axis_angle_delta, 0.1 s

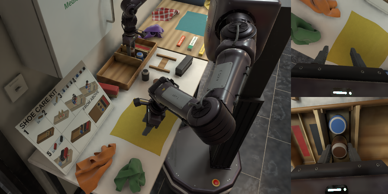R 506 -317 830, 0 0 -100, 30 95 0, 43. L 353 264 894, 34 4 -94, 10 -99 0, 59. Base. Camera 280 893 1781, 8 -67 -74, -99 -12 0

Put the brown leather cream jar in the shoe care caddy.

right position: 0.0 0.0 -0.2; gripper: 3.9
left position: 0.0 0.0 0.0; rotation: -0.97 -0.18 -0.13 0.1
base: 0.0 0.0 0.0
